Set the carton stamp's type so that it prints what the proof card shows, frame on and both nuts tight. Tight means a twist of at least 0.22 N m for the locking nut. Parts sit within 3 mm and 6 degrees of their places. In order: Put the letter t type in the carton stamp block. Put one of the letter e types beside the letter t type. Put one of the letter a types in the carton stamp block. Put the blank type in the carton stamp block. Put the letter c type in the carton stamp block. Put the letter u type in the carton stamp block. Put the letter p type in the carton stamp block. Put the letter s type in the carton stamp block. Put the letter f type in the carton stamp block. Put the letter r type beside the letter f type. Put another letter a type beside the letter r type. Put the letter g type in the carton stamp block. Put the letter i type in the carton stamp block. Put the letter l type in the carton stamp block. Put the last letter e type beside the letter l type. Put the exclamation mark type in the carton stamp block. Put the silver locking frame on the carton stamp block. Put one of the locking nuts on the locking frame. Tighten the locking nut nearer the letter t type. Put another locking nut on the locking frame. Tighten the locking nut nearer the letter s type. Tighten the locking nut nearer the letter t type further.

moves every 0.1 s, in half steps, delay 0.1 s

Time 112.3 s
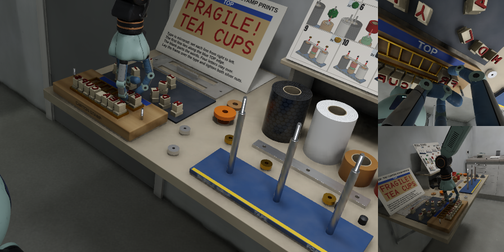C534 R480632477501600491574493433037t500528602i522512646m477513647e440504440

Rm502499500
hold
hold
hold
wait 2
R500492500
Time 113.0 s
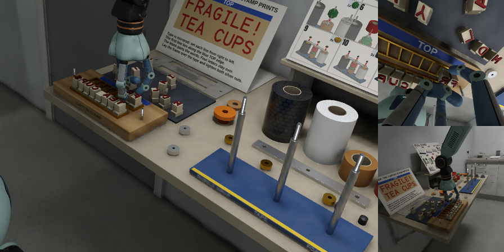C534 R480632477501600491574493433038t500528602i523513647m477513647e440504440

R500484500
R502476501500498500500
R503472503500494500500
R508474509501478503500
R514480517501458504500
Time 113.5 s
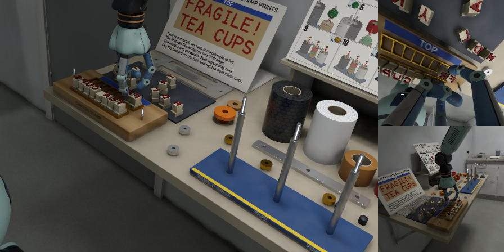C534 R481627477502600492575493435038t500528602i523513647m477513647e438502438

R523488526501434504500
R527496534503416505500
R532500539504404508500
R534500540502396507500
R536502540503392505500
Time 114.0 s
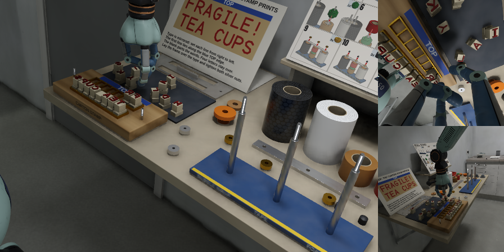C534 R487624485501600494600499493038t500528602i523513647m477513647e441505440

R533506542505392504500
R535514542505392504500
R534522540503396503500
R531528535504408501500
R525526529504426501500
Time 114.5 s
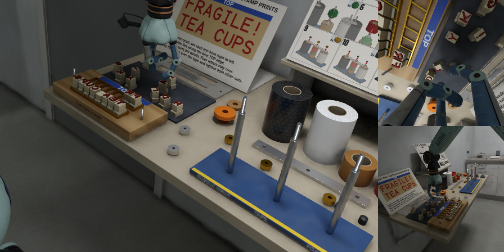C534 R496627496500600497560502580038t500528602i523513647m477513647e448512447

R515520519504448499500
R509516511503466499500
R505508506
R501502503500496500500
hold
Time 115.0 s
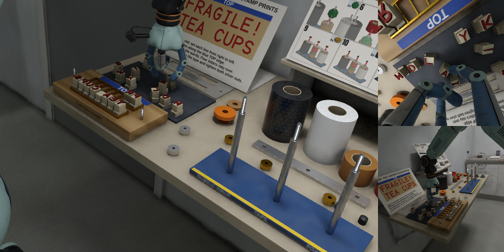C534 R501632500500600499520501598038t500528602i523513647m477513647e452517451

hold
R500504500
R500510500
R500516500
R500518500
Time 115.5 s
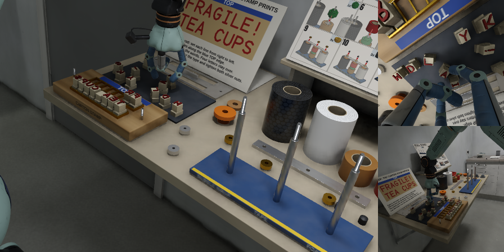C534 R501633500500600499520501598038t500528602i523513647m477513647e452518451

R500518500
R500516500
R500514500
R500508500
R500504500
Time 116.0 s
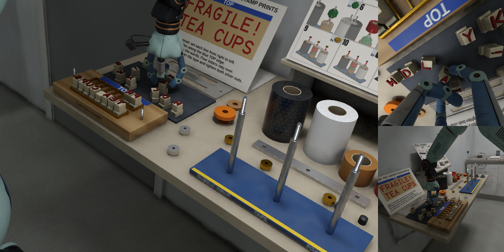C534 R501638500500600499520501598038t500528602i523513647m477513647e454520453

hold
hold
hold
Ri492495500m508496500
hold
hold
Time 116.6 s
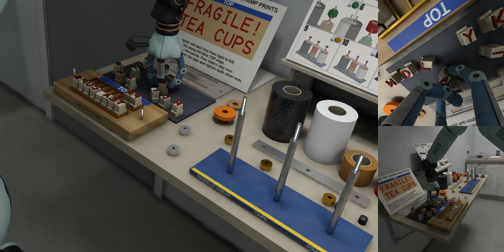C534 R501638500500600499520501598034t500528602i520512647m480512647e454520453

hold
Ri496498499m504498499
Ri494498498m506497498
Ri493498497m507496497
Ri492498496m509496496
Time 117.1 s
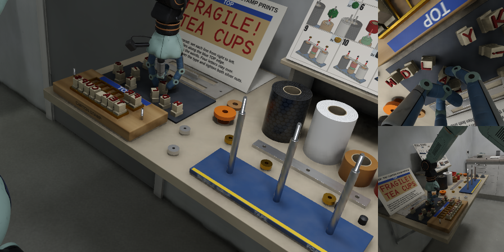C534 R501638500500600499520501598027t500528602i516508647m484508647e454520453

Ri491499495m510497496
Ri490500495m511499496
hold
hold
R500492500
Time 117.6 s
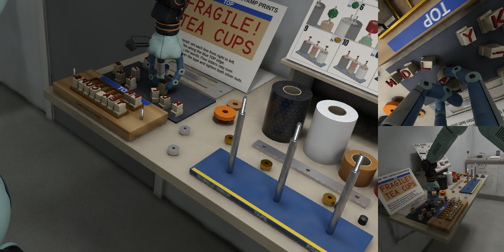C534 R501638500500600499520501598026t500528602i516509646m484507647e454520453

R499484497498500499500
R495472496498508499500
R491462495498522499500
R483456488494544498500
R473456479492564498500
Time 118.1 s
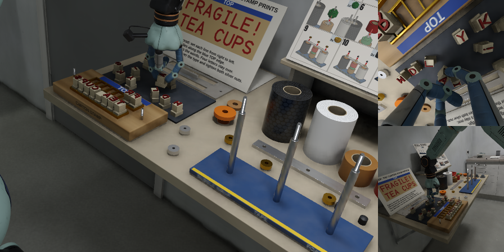C534 R499631499500600498531502595026t500528602i516509646m484507647e451517451

R464460474490582493500
R459468471488596490500
R455482469489602488500
R456492467490608486500
R456498467490606484500
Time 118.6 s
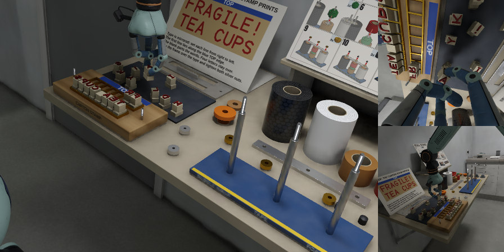C534 R489623492503599487591502541026t500528602i516509646m484507647e443509446

R456500467491604481500
R457500470492598479500
R460500473494592479500
R469506480495574484500
R478512485496552486500
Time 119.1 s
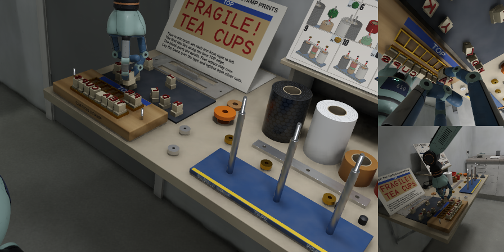C534 R477623483505597477587484454026t500528602i516509646m484507647e437505444

R488516492498530493500
R493520496499514497500
R499518497
R500514500
R500508500
